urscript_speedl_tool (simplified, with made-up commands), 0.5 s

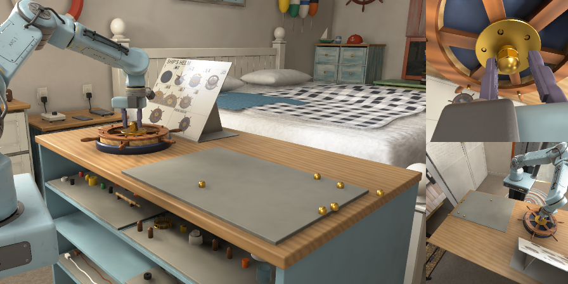R -244 261 1226, 1 100 -1, -99 1 14, 37. Base. Camera 332, 0 25 97, 100 -1 0

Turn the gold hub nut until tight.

speedl(in_tool([0.001, -0.006, -0.034, 0.00, -0.01, -0.01]), a=5)
rq_move(138)
set_base([0.000, 0.000, 0.000])
